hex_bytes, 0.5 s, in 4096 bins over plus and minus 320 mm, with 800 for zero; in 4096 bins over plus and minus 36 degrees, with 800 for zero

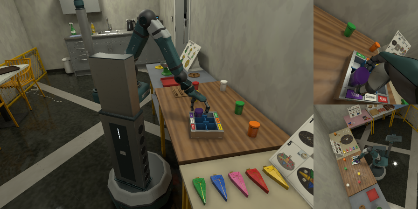R 224 598 943, 0 100 0, 90 0 -43, 64, tips 15 7 125, 21 86 126, 4 87 126. Base. Camera 691, -3 50 87, 100 6 0

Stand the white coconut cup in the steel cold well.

88E8116E08028027713A28007DF80080082080080081F800800800800
